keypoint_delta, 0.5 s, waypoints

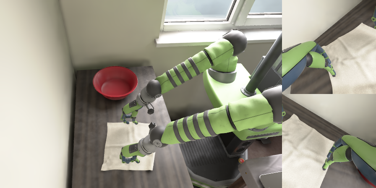R 19 858 596, 8 100 1, -100 8 -4, 12, tips 17 22 147, 15 64 144, 6 34 82. L 28 858 387, 9 100 0, 100 -9 3, 14, tips 17 -20 147, 15 -64 144, 6 -34 81. Camera 1703, 5 73 68, 100 -7 0

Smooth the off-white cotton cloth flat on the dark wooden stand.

R502521502504500499495501501t499496499i500500500m500500501 L496523498497501500506500502t499503499i500500499m500500501
